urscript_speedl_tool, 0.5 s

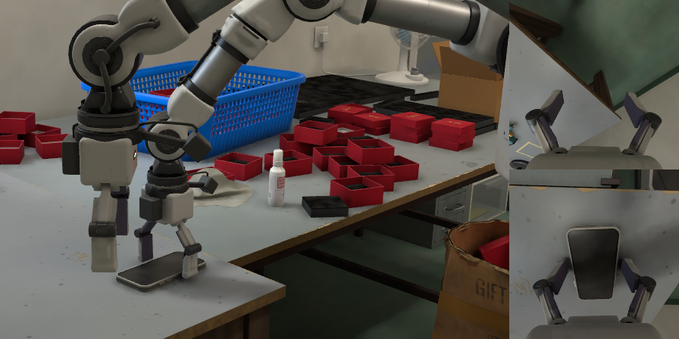R -125 525 1240, 0 100 0, 78 0 -63, 88. L -144 338 832, 0 100 0, 4 0 -100, 96. Camera 1297, 1 28 96, 100 -3 0

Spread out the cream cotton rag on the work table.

speedl(in_tool([0.138, -0.092, -0.119, 0.01, 0.00, -0.21]), a=5) # right
rq_move(41) # right
speedl(in_tool([0.000, 0.001, 0.000, 0.00, 0.00, 0.00]), a=5) # left
rq_move(0) # left
